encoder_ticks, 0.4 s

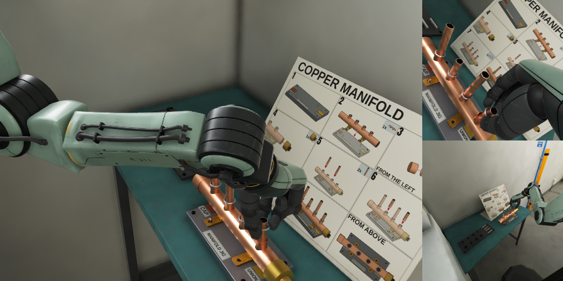R joints 78 25 79 36 -93 -71, 314 -518 119, 0 0 -100, 100 -3 0, 15, tips 20 39 149, 31 73 150, 8 73 150, -13 50 74. Torso joints 763. Base. Camera -189 -780 641, 68 49 -54, 59 -81 0
2939,2331,2945,2456,987,1237,15,20,39,149,31,73,150,8,73,150,-13,50,74,763,0,0,2048

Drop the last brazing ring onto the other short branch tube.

2939,2326,2900,2455,1028,1207,0,20,45,148,31,72,150,8,70,149,-13,50,73,763,0,0,2048
